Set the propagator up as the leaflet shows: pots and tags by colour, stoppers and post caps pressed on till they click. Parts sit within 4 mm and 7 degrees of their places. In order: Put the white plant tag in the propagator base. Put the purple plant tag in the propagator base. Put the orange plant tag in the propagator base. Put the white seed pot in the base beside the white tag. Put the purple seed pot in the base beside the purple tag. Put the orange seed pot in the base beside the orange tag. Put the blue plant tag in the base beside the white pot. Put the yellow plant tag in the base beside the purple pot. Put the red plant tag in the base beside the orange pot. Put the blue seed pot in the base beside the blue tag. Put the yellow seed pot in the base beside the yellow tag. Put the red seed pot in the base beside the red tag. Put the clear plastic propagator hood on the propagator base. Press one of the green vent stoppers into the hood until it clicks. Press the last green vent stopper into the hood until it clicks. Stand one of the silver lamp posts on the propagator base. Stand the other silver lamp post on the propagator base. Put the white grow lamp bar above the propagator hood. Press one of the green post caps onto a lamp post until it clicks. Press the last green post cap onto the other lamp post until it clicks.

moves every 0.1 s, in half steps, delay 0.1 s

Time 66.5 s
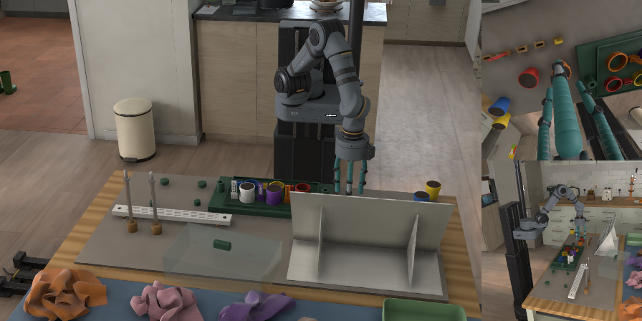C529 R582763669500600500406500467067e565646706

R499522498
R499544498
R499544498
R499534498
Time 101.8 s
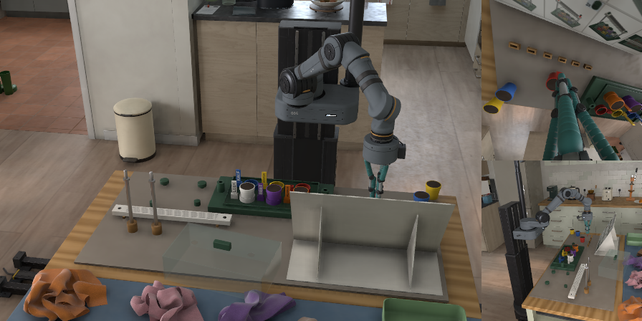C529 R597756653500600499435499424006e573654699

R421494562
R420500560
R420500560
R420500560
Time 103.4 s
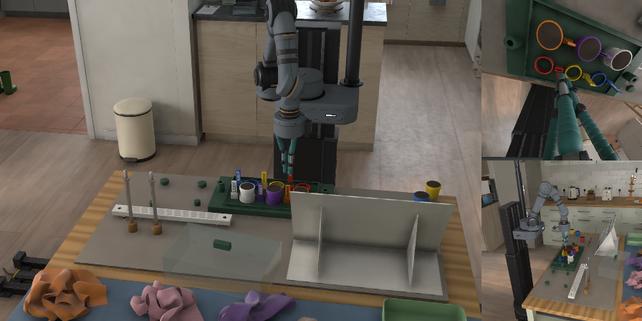C529 R537759700500600500436500423006e531635730

R500506500
hold
R500500500
hold
hold
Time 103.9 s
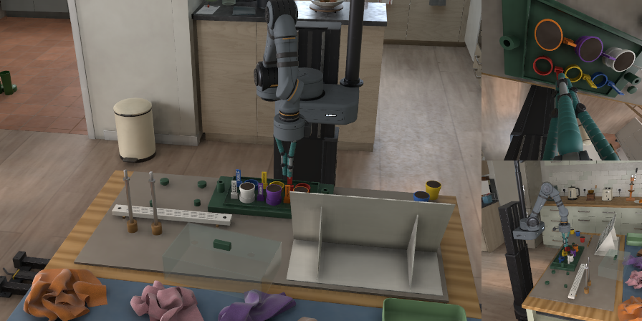C529 R537761700500600500436500424006e532636729

hold
R502504499
hold
R502504499
R500504500
R500504500
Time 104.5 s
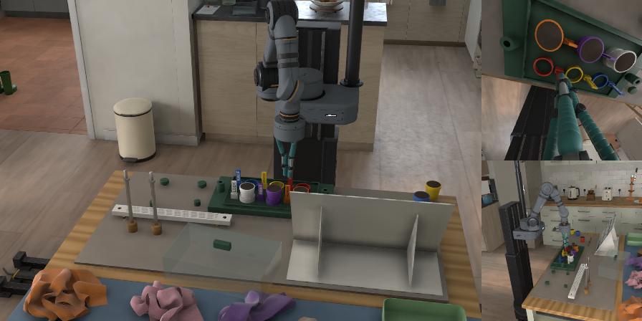C529 R537762700500600500436500424006e532636728

R500504500
R500504500
hold
R500502500
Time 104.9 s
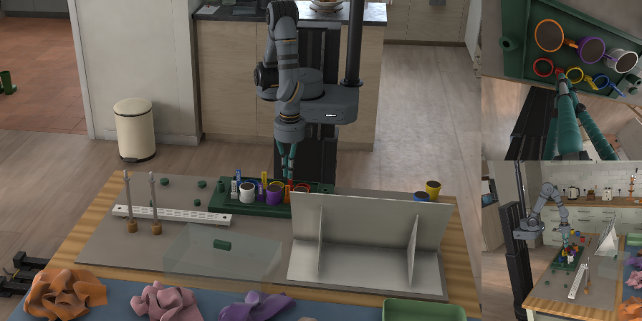C529 R537763700500600500436500424006e532637727

R500506500
R500510500
R500510500
R500510500
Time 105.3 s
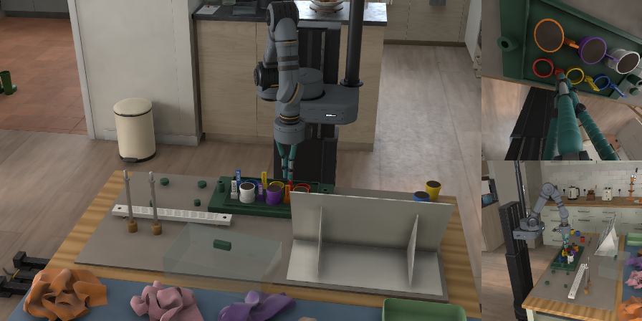C529 R537764700500600500435500424006e532637726

R498510501
R500512500
R500512500e497510499
R500508500
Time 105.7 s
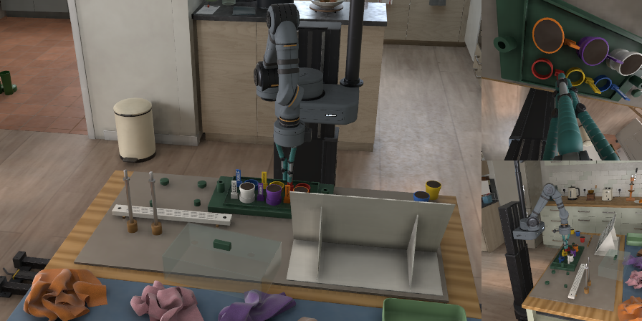C529 R537766700500600500435500424006e533639724

R500500500
R500500500
hold
hold
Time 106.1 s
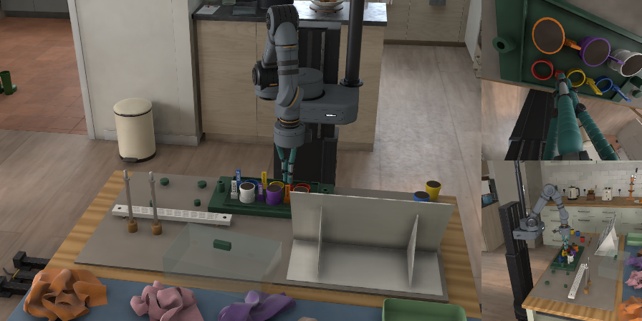C529 R537767700500600500435500424006e532640725

hold
hold
R500500500500500500512
hold
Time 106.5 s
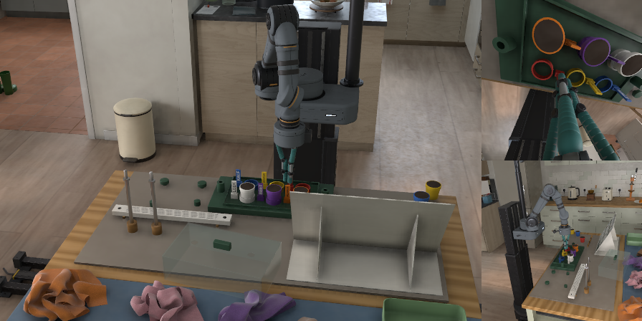C529 R537767700500600500436500424006e532640725

hold
hold
hold
hold
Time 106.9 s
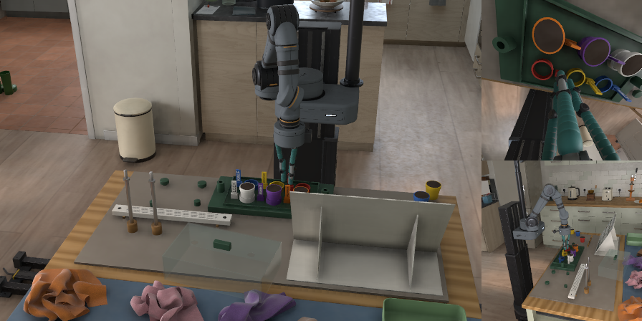C529 R537767700500600500436500424018e532640725

R500484500500502500500
R504464498500504500540
R516448497500506500540
R535442495500508500540
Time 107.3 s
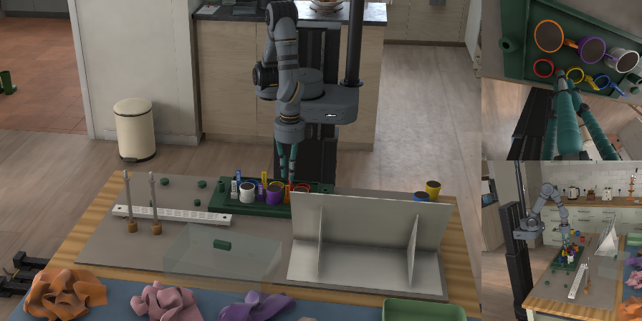C529 R538761700500600500434500425021e532637728

R559448489500510500540
R579460484502512499535
R594474480502512499500
R602484478500514500500
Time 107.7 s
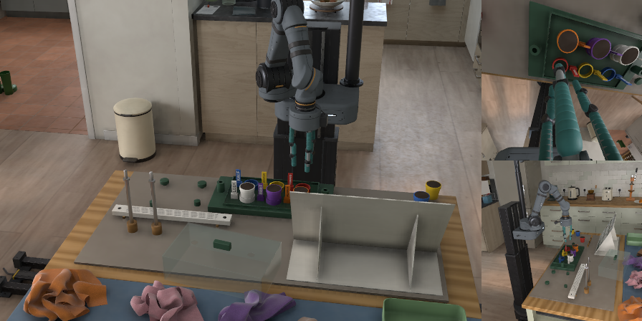C529 R551751697500600500428500431054e537633734

R605492479500514500500
R605498481500512500500
R603500480502512499500
R603500480501512497500
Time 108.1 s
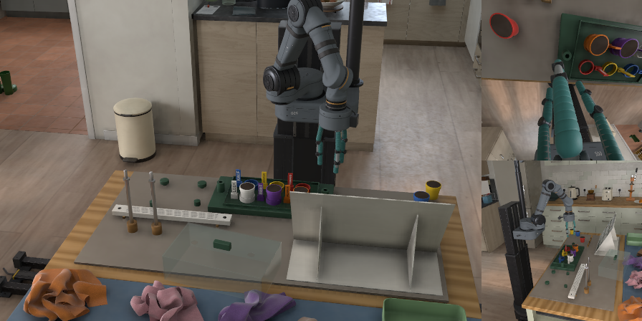C529 R574749692499600500421499438067e550634729

R603500480499512498500
R603500480499514498500
R604500477499514498500
R602500478499512498500
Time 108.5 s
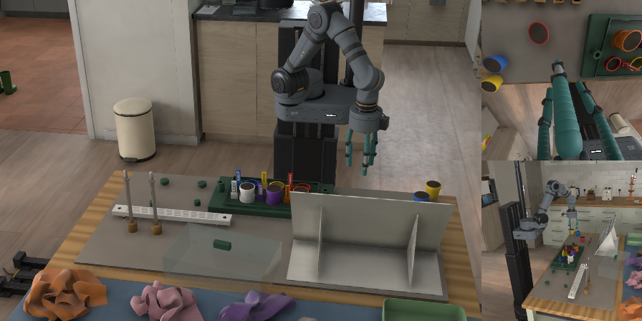C529 R597749688500600501415500447067e565637722

R603502480497512499500
R603502480497512499500
R603506480499512498500
R600512479499512498500
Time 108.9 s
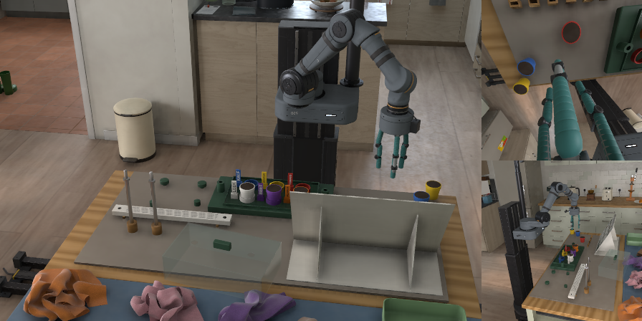C529 R620750683500600500410500456067e582643717

R594522480497512499500
R582530483497512499500
R556540488499510498500
R532544492499506498500
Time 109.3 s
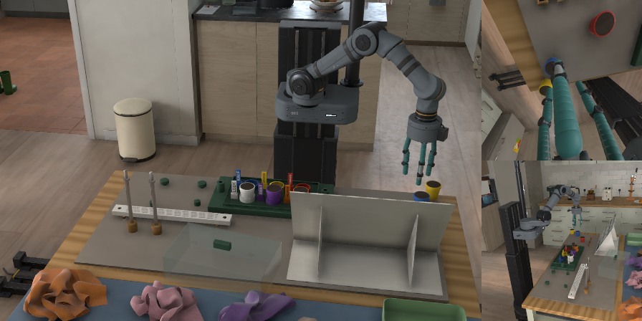C529 R639755679499600501407499464067e599652712

R511536495
R501524497
R498514501
R500508500
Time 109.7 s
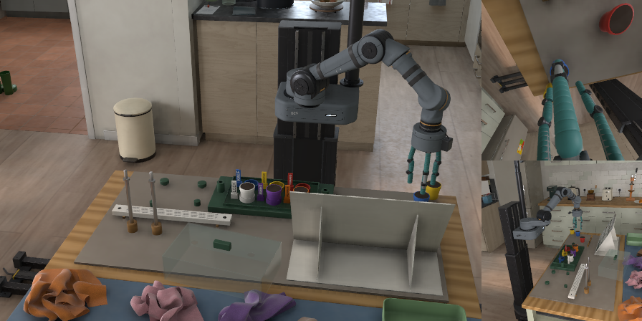C529 R642762678500600500406500466067e603657710

hold
hold
R498500501500502500500
hold
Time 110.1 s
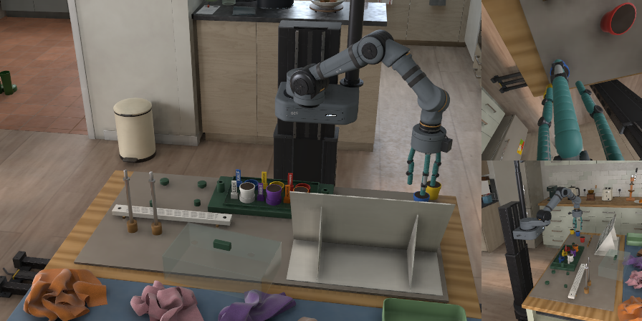C529 R642763678500600500406500466067e603658710

R500500500
hold
R502504495
R503510492
R504524494
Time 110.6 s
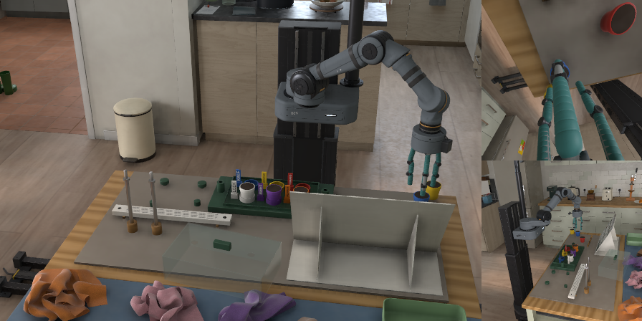C529 R642764678500600500406500467067e604658710

R503534497
R500536500
R500532500
R498524501
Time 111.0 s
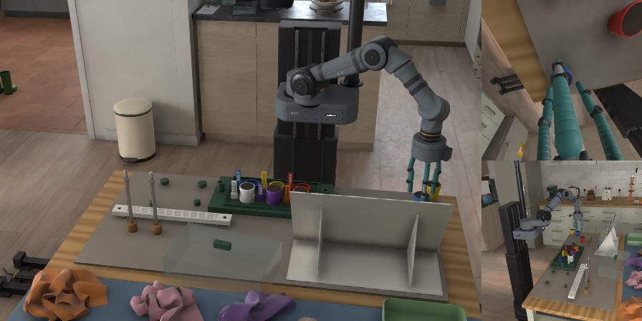C529 R643771677500600500406500467067e606662708

R500516500
R500510500
R500506500
hold
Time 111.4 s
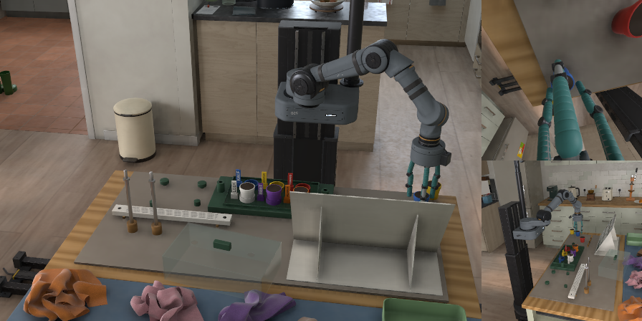C529 R643774677500600500406500467067e607664707

hold
R500500500500498500479
hold
hold
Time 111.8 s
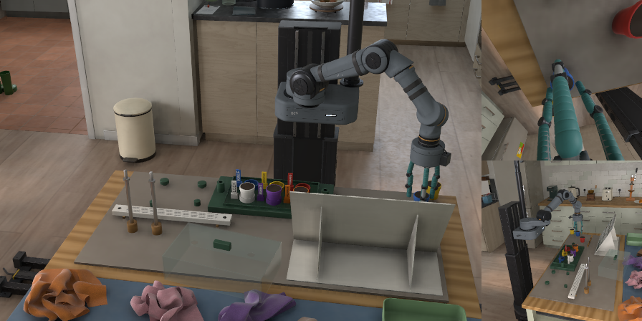C529 R642774677500600500406500466066e606664707

hold
hold
hold
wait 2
R500482500
